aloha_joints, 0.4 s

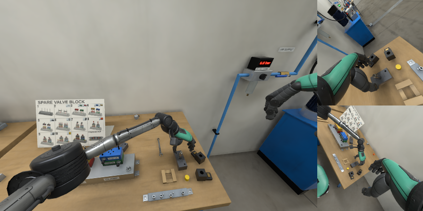R joints 96 113 -50 132 122 -84 -2, 269 -330 445, -1 0 -100, 87 50 -1, 62, tips 15 8 124, 21 85 125, 4 85 125, -13 85 122, -28 88 109. L joints 69 2 -78 65 83 -57 -32, 465 -178 116, -1 0 -100, -5 100 0, 68, tips 15 -6 125, 21 -88 126, 4 -89 125, -13 -89 122, -27 -90 109. Torso joints 322. Base. Camera 114 -10 601, 85 -10 -52, -11 -99 1
[1.204, 0.030, -1.370, 1.135, 1.441, -0.987, -0.552, 0.71, 0.015, -0.006, 0.125, 0.021, -0.088, 0.126, 0.004, -0.089, 0.125, -0.013, -0.089, 0.122, -0.027, -0.090, 0.109, 1.670, 1.966, -0.873, 2.300, 2.136, -1.473, -0.037, 0.64, 0.015, 0.008, 0.124, 0.021, 0.085, 0.125, 0.004, 0.085, 0.125, -0.013, 0.085, 0.122, -0.028, 0.088, 0.109, 0.322, 0.000, 0.000, 0.000]

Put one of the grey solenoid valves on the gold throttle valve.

[1.168, 0.018, -1.377, 1.093, 1.431, -0.958, -0.594, 0.71, 0.015, -0.005, 0.124, 0.021, -0.088, 0.126, 0.004, -0.089, 0.125, -0.013, -0.088, 0.122, -0.027, -0.090, 0.109, 1.670, 1.965, -0.873, 2.299, 2.136, -1.473, -0.036, 0.65, 0.015, 0.008, 0.124, 0.021, 0.085, 0.125, 0.004, 0.085, 0.125, -0.013, 0.086, 0.122, -0.028, 0.088, 0.109, 0.322, 0.000, 0.000, 0.000]
